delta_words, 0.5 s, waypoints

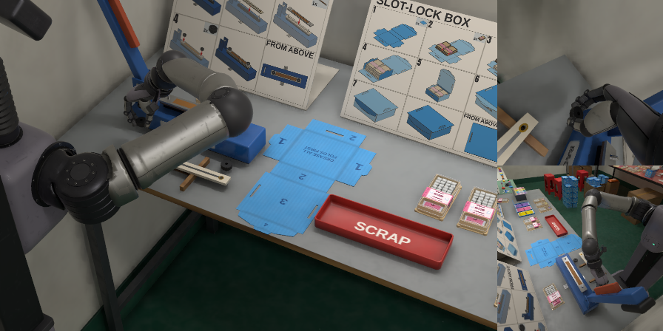R -278 1175 1472, 0 100 0, -87 0 49, 17, tips 12 26 104, 21 53 105, 5 57 105, -8 37 46. Camera 1239, -2 67 75, 100 3 0

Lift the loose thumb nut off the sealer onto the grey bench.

R left 2 down 36 away 2 tipaway 0 close 15t501524490i498490497m500486494r500500500
